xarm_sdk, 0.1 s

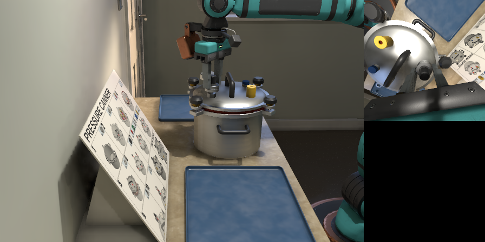R 632 36 1079, 0 0 -100, 72 69 0, 39. Camera 820 1115 1439, -9 -91 -40, -100 9 0
arm.set_servo_cartesian([631.9, 36.4, 1079.4, 179.8, -0.1, 133.8])
arm.set_gripper_position(300)

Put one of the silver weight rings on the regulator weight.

arm.set_servo_cartesian([632.2, 35.8, 1078.2, 179.8, -0.1, 133.8])
arm.set_gripper_position(416)
